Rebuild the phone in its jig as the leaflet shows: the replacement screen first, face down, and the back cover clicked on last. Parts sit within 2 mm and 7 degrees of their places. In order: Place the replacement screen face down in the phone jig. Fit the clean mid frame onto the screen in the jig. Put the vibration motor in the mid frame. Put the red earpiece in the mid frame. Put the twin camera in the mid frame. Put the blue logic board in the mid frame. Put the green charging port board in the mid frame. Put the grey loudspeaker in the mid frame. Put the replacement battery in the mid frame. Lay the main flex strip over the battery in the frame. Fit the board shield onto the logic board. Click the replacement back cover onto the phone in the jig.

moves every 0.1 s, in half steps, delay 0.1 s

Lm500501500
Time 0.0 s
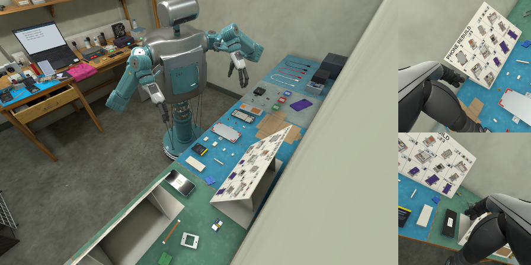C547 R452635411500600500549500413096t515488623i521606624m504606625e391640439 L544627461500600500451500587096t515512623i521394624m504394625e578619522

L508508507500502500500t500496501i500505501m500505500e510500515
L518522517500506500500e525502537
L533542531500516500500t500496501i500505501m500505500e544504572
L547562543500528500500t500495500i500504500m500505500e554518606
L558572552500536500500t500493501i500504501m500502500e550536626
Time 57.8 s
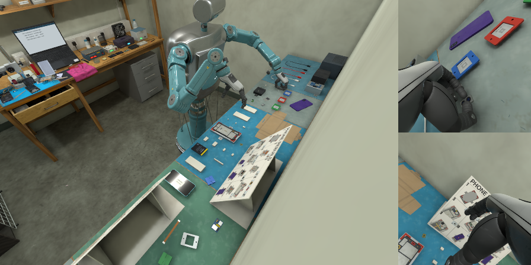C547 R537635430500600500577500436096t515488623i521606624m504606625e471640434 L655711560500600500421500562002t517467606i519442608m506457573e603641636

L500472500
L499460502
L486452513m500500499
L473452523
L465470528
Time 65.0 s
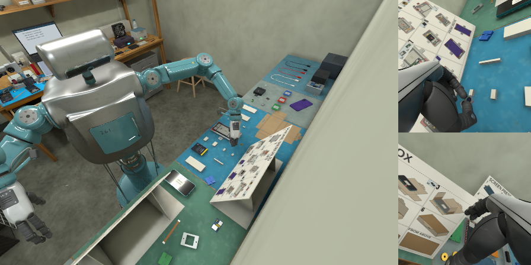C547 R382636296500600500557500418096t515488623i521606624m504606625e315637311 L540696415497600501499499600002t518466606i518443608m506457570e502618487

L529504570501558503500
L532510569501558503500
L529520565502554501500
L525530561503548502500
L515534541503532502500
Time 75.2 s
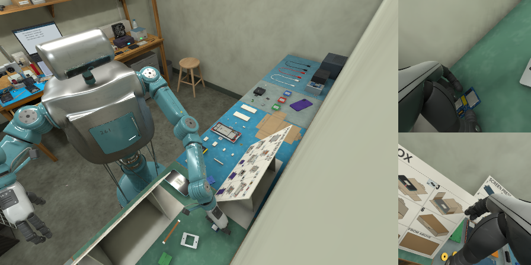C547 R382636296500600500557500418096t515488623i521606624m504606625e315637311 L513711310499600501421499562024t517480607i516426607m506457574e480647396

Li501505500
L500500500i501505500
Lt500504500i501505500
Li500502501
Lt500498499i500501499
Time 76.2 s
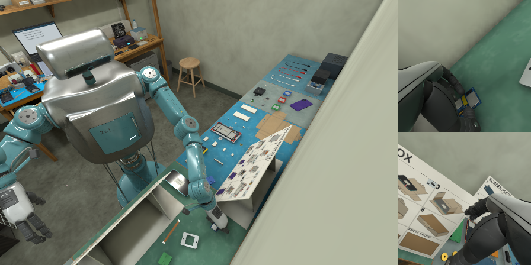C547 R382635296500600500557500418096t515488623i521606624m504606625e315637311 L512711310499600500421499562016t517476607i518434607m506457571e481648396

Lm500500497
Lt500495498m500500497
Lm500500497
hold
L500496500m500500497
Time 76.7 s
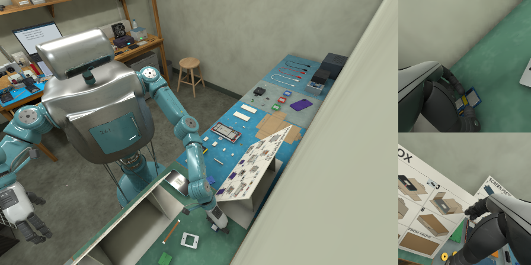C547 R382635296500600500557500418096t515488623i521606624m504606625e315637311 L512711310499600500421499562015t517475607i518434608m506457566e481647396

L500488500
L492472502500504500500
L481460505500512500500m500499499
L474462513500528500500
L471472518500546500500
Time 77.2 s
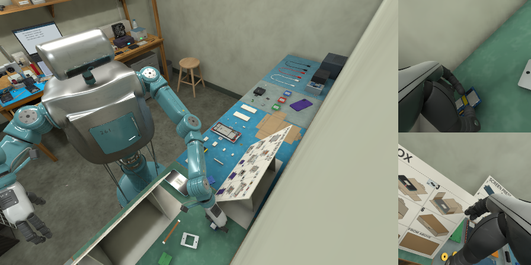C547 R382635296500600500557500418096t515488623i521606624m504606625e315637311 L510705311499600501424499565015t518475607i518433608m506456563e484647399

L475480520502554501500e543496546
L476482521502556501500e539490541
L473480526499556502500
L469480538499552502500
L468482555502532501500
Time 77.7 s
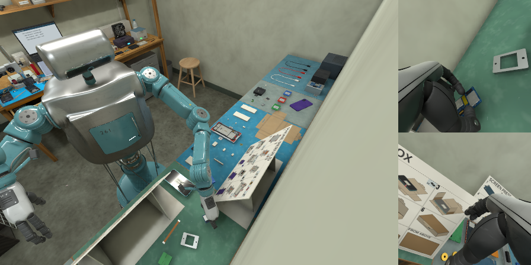C547 R382635296500600500557500418096t515488623i521606624m504606625e315637311 L503699316500600501461499592015t518475607i517433608m506456563e495647411

L468482572
L472486583
L480490586499498502500
L487494571
L493496549502498501500
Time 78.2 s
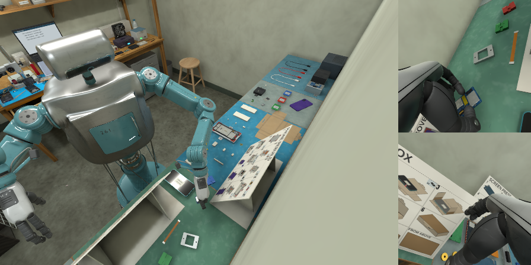C547 R382635296500600500557500418096t515488623i521606624m504606625e315637311 L496695335500600501474499597015t518475607i517433608m506456563e503647430

L497498526
hold
Lt498495498i501507497m500499500
hold
B500501500
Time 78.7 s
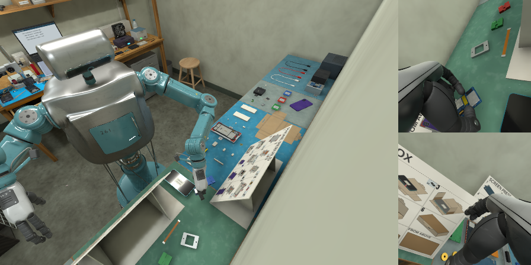C547 R382636296500600500557500418096t515488623i521606624m504606625e315637311 L495694342500600501473499596016t517475607i517433608m506455563e504647436

B499505502
B497512504
B494521507
B492529510
B490537513
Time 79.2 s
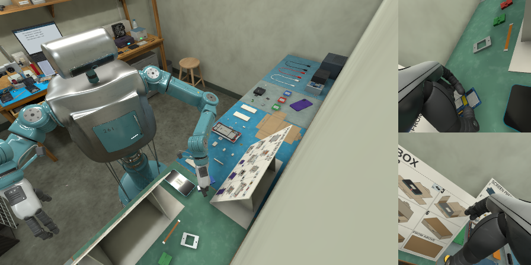C547 R386636300500600500558500419096t515488623i521606624m504606625e320637314 L499694347500600502472498596016t516475607i517433608m506455563e508647442

B489544516
B487550518
B485555519
B484559520
B483562522
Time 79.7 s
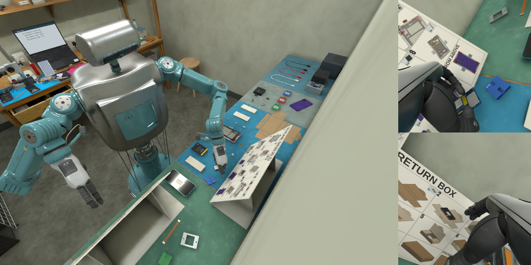C547 R412636321500600500563500422096t515488623i521606624m504606625e344637331 L521694376500600502466498594016t516475607i517433608m506455563e523647470

B483564523
B483565523
B482564523
B483563522
B484560521
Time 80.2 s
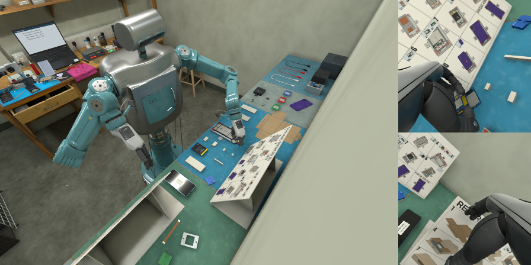C547 R444636354500600500570500428096t515488623i521606624m504606625e376637358 L548694418499600501458498591016t516475607i517433608m506455563e542647512

B485557520
B486552518
B487546516
L498500499 B489540514
B491533512
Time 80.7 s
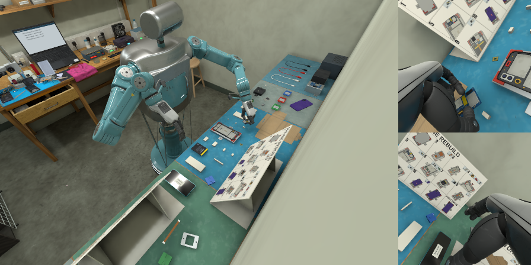C547 R470635384500600500575500434096t515488623i521606624m504606625e401637382 L569694456499600501451499587016t516475607i517433608m506455563e556647549

B494525509
B496517506
B498508503
hold
hold
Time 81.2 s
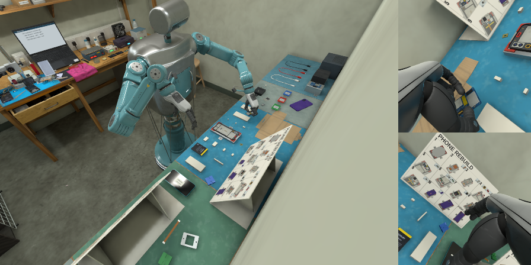C547 R480635397500600500577500436096t515488623i521606624m504606625e411637393 L576694471499600501449499586016t516475607i517433608m506455563e560647565

hold
hold
hold
hold
L498500496
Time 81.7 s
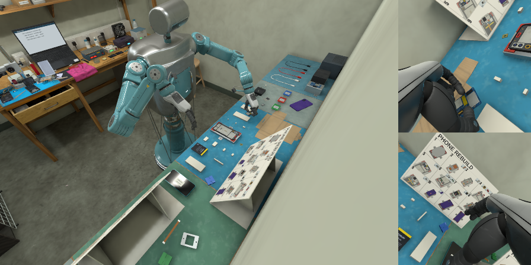C547 R479636396500600500577500436096t515488623i521606624m504606625e411637393 L576694471499600501449498586016t516475607i517433608m506455563e560647564

L487494486500496500500t501495497
L471490470500492500500
L452490447499486502500
L434494430499480502500
L426496420499478502500
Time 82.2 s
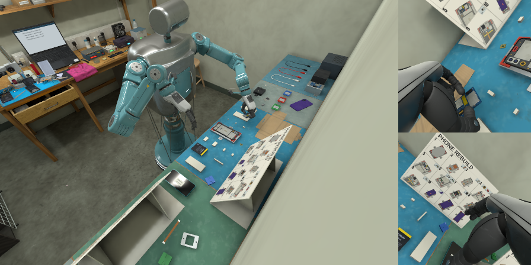C547 R479635397500600500577500436096t515488623i521606624m504606625e411637393 L568692462498600501442498581016t517475607i517433608m506455563e560649557

L425500417499476502500
L424506416497476501500e462516397
L424514416496476502500e453514401
L434532427497476501500e447518416
L447552444497480501500
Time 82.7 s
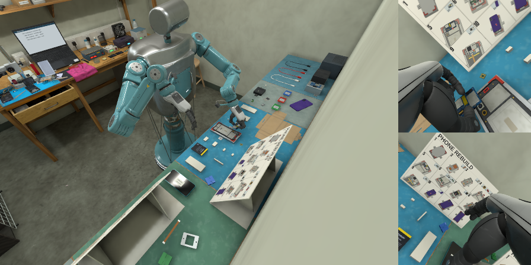C547 R479635396500600500577500436096t515488623i521606624m504606625e411637393 L548694440496600498425498567016t517475607i517433608m506455563e551655531

L470552469497488501500
L490540490
L500522500
hold
hold
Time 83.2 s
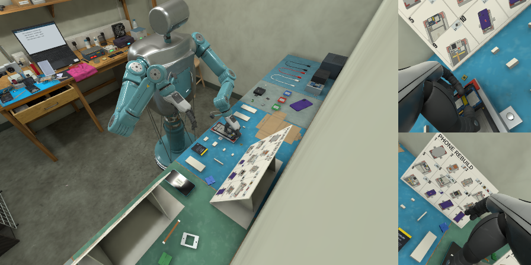C547 R479635397500600500577500436096t515488623i521606624m504606625e411637393 L543704434496600497420499561016t517475607i517433608m506455563e542659522

hold
L503500502500506500500
L507498504500510500500
hold
L502500501500502500500
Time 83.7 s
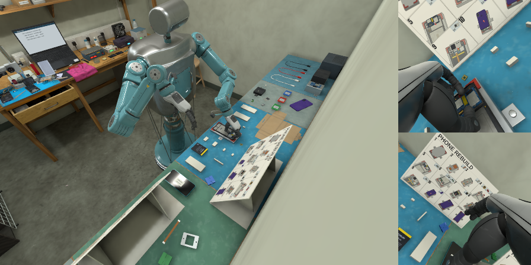C547 R479636396500600500577500436096t515488623i521606624m504606625e411637393 L544704435496600497423499564016t517475607i517433608m506455563e543659524

hold
hold
L502506501
L502508501
L500506500
hold
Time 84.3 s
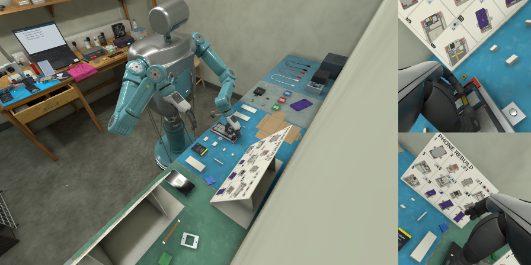C547 R479636396500600500577500436096t515488623i521606624m504606625e411637393 L544705435496600497423499564016t517475607i517433608m506455563e543659524

hold
hold
hold
L501502498
hold
L500500500t498495498
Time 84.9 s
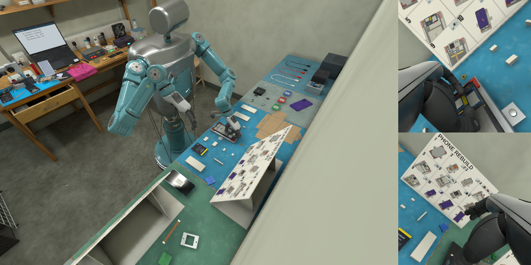C547 R479635397500600500577500436096t515488623i521606624m504606625e411637393 L544706434496600497423499564016t517475607i517433608m506455563e543659524

hold
Lt499497498i501505498
Lt500499499i500502499
Lt501501500i500499500
Lt500502500
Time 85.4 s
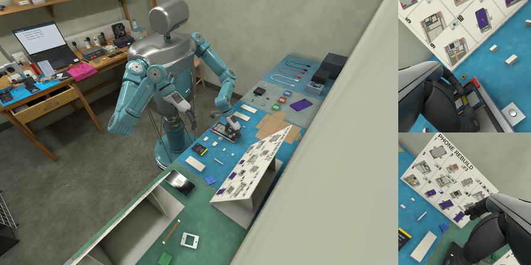C547 R479636396500600500577500436096t515488623i521606624m504606625e411637393 L544706434496600497423499564016t517475607i517433608m506455563e543659524

Lt500503500i500498500
Lt500503500i500497500
Lt499504500i499494500m500501502
Lt499502500m500501505
Lm500500506
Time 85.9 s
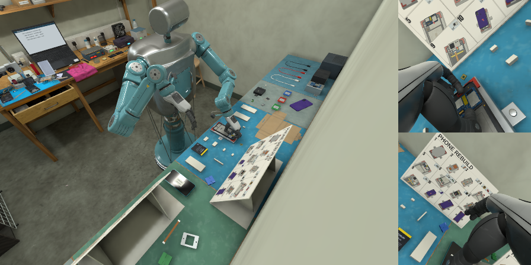C547 R479635396500600500577500436096t515488623i521606624m504606625e411637393 L544706434496600497423499564022t517479607i517429607m506455564e543659524

Li499497500m500500506
Lm500500506
L502498501505500496500i499497500m500501505
L503494502508500493500t501497500i500501501
L503494502t502491499i501508501
